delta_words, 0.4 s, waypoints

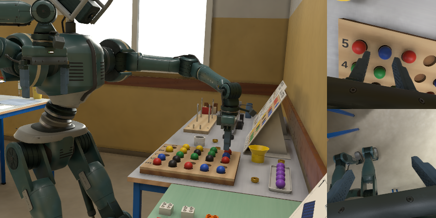R -313 129 952, 0 100 0, -59 0 -81, 110. L 257 357 1307, 0 100 0, -28 0 -96, 43. Base. Camera 431, 1 17 99, 100 -4 0

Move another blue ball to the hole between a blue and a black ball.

R right 0 L left 2 down 5 near 7 tipaway 0 B500500500
